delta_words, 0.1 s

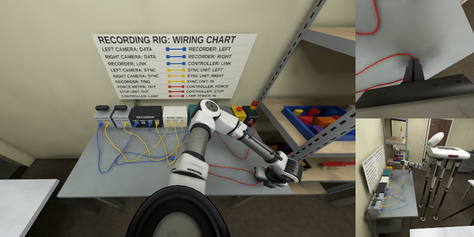R 420 658 203, 7 98 16, 92 0 -38, 2. Base. Head 0 46. Camera 675, 0 72 70, 100 0 0

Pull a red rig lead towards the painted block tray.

R right 0 open 28 B500500500 E501500
